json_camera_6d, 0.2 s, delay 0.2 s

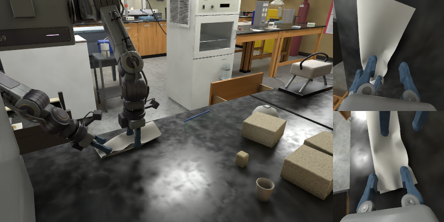R -207 114 762, 61 48 62, 50 38 -78, 50. L -107 86 750, -8 82 56, 48 53 -70, 50. Base. Camera 1362, 0 -90 -44
{"right": {"position": [-0.207, 0.114, 0.762], "rotation": [0.613, -0.790, 0.010, 0.496, 0.376, -0.783], "gripper": 0.050}, "left": {"position": [-0.107, 0.086, 0.750], "rotation": [0.872, -0.213, 0.441, 0.483, 0.526, -0.700], "gripper": 0.050}, "base": [0.000, 0.000, 0.000]}

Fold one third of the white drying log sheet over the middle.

{"right": {"position": [-0.208, 0.117, 0.764], "rotation": [0.619, -0.786, 0.011, 0.495, 0.379, -0.782], "gripper": 0.050}, "left": {"position": [-0.122, 0.041, 0.773], "rotation": [0.871, -0.214, 0.442, 0.491, 0.378, -0.785], "gripper": 0.050}, "base": [0.000, 0.000, 0.000]}
